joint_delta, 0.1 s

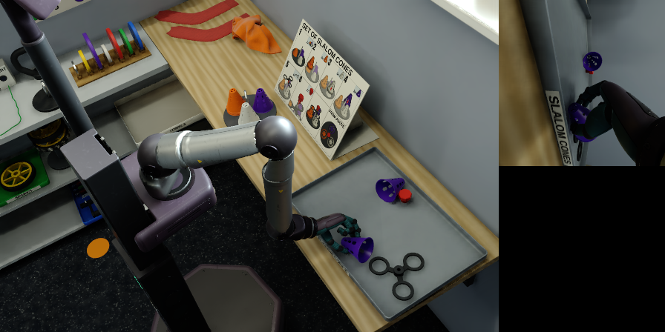R joints 54 70 -3 114 -29 -67 -54, 390 -355 31, 26 -67 -69, 96 25 13, 39, tips 15 16 125, 24 67 125, 7 73 126, -10 41 61, -21 40 55. Torso joints 783. Base. Camera -191 -992 1434, 29 58 -76, 79 -60 -16

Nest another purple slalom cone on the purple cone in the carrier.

R499495501504503500501486t500504499i499498500m500498500r500500500l500500500
